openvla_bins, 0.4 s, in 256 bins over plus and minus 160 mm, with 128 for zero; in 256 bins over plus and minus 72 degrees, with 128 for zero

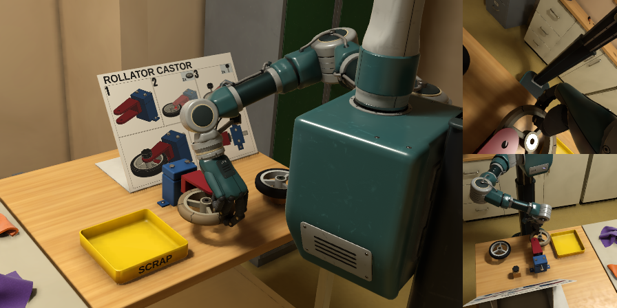R -16 129 1215, -19 82 53, 73 48 -48, 13, tips 16 35 123, 23 64 125, 7 63 124, -10 41 58, -21 41 52. Base. Camera 1538, 5 -90 -44

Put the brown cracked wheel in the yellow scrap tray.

115 136 95 128 128 128 0 128 127 129 128 128 128 128 129 128 127 129 127 128 128 128 128 128 128
